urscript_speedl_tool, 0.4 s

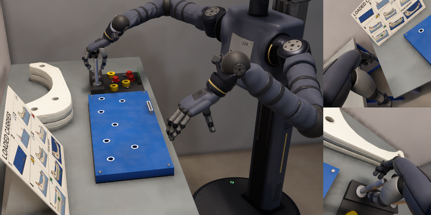R -283 782 1832, -7 100 0, -100 -7 -4, 40, tips 15 19 124, 24 75 125, 6 74 125, -10 41 66, -21 39 60. L 86 646 1068, 0 100 0, 98 0 18, 96, tips 15 12 123, 21 -106 124, 4 -106 125, -13 -107 122, -28 -104 102. Base. Camera 903, 0 47 88, 100 -1 0

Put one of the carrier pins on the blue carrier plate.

speedl(in_tool([0.000, 0.000, 0.003, 0.00, 0.00, 0.00]), a=5) # right
rq_move(158) # right
set_thumb([0.000, 0.008, 0.000]) # right
set_index([0.000, -0.007, 0.002]) # right
set_middle([0.000, -0.008, 0.000]) # right
set_ring([0.000, 0.000, 0.000]) # right
set_little([0.000, 0.000, 0.000]) # right
speedl(in_tool([0.000, 0.000, 0.000, 0.00, 0.00, 0.00]), a=5) # left
rq_move(0) # left
set_thumb([0.000, 0.000, 0.000]) # left
set_index([0.000, 0.000, 0.000]) # left
set_middle([0.000, 0.000, 0.000]) # left
set_ring([0.000, 0.000, 0.000]) # left
set_little([0.000, 0.000, 0.000]) # left
set_base([0.000, 0.000, 0.000])
